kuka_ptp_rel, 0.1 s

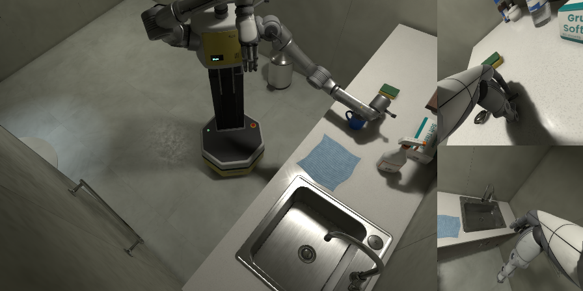R joints 130 36 -66 79 -86 103 -107, 480 89 630, 0 0 -100, 100 0 0, 104, tips 9 -10 133, 25 112 135, 7 113 135, -11 113 131. L joints 20 42 25 52 -10 -96 97, 392 834 3, 0 0 -100, 70 -71 0, 11, tips 16 -31 122, 18 -70 123, 7 -47 80, -11 -44 71. Torso joints 856. Camera 1324 -28 1404, -52 -4 -86, 7 99 -9

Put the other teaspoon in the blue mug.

L: PTP_REL {A1 0.02, A2 0.01, A3 -0.01, A4 -0.05, A5 0.00, A6 0.02, A7 0.00}
